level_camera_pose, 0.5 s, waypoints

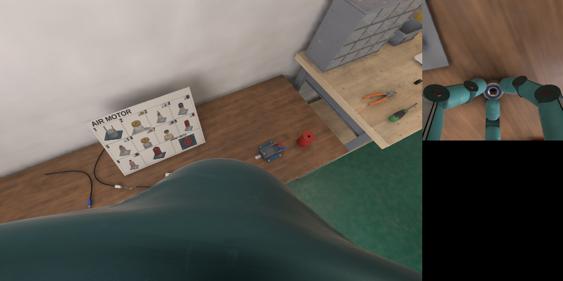R -52 823 122, 0 100 0, -53 0 -85, 21, tips 0 -18 152, 17 10 152, -17 10 152. Base. Camera 839, 0 90 44, 100 0 0
R487706280500600500447500415021t500500500i500500500m500500500 B500500500

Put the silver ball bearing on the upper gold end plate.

R487706280500600499447499415000t500513494i484491491m516491491
